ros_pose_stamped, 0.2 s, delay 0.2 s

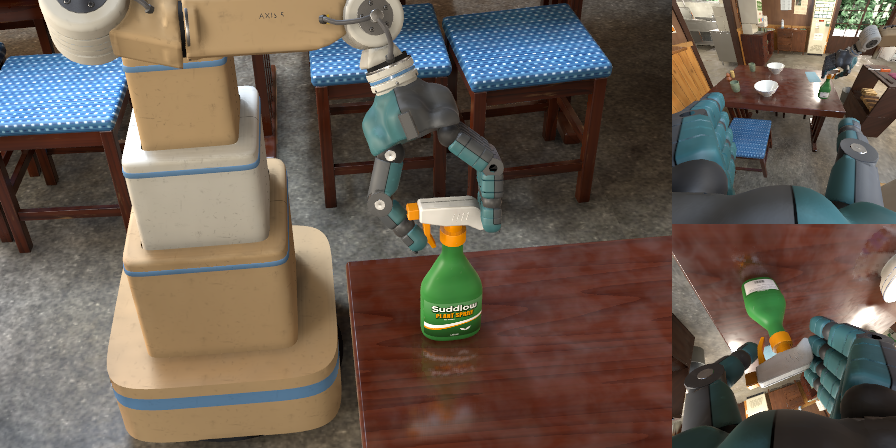R 408 -648 920, 32 -44 -84, 94 4 33, 70, tips 0 -50 180, 43 46 183, 14 46 183, -14 46 183, -43 46 183. L 656 18 1094, 9 -95 -29, -99 -11 4, 156, tips 0 97 180, 43 -93 183, 14 -93 183, -14 -93 183, -43 -93 183. Camera 259 -1530 1650, 0 77 -63, 100 -5 -6
right_pose: {position: {x: 0.4078, y: -0.6476, z: 0.9200}, orientation: {x: 0.691, y: 0.665, z: -0.041, w: 0.281}}
right_gripper: {position: 0.0696}
right_thumb: {thumb_x: 0.0000, thumb_y: -0.0496, thumb_z: 0.1796}
right_index: {index_x: 0.0427, index_y: 0.0458, index_z: 0.1833}
right_middle: {middle_x: 0.0142, middle_y: 0.0459, middle_z: 0.1833}
right_ring: {ring_x: -0.0142, ring_y: 0.0458, ring_z: 0.1833}
right_little: {little_x: -0.0427, little_y: 0.0457, little_z: 0.1833}
left_pose: {position: {x: 0.6560, y: 0.0180, z: 1.0942}, orientation: {x: 0.607, y: -0.526, z: 0.433, w: 0.409}}
left_gripper: {position: 0.1564}
left_thumb: {thumb_x: 0.0000, thumb_y: 0.0966, thumb_z: 0.1802}
left_index: {index_x: 0.0427, index_y: -0.0934, index_z: 0.1834}
left_middle: {middle_x: 0.0142, middle_y: -0.0934, middle_z: 0.1834}
left_ring: {ring_x: -0.0142, ring_y: -0.0934, ring_z: 0.1834}
left_little: {little_x: -0.0427, little_y: -0.0934, little_z: 0.1834}

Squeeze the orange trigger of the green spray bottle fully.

right_pose: {position: {x: 0.4054, y: -0.6477, z: 0.9207}, orientation: {x: 0.690, y: 0.668, z: -0.048, w: 0.276}}
right_gripper: {position: 0.0671}
right_thumb: {thumb_x: 0.0000, thumb_y: -0.0507, thumb_z: 0.1796}
right_index: {index_x: 0.0427, index_y: 0.0468, index_z: 0.1833}
right_middle: {middle_x: 0.0142, middle_y: 0.0469, middle_z: 0.1833}
right_ring: {ring_x: -0.0142, ring_y: 0.0468, ring_z: 0.1833}
right_little: {little_x: -0.0427, little_y: 0.0468, little_z: 0.1833}
left_pose: {position: {x: 0.6559, y: 0.0178, z: 1.0943}, orientation: {x: 0.607, y: -0.526, z: 0.433, w: 0.409}}
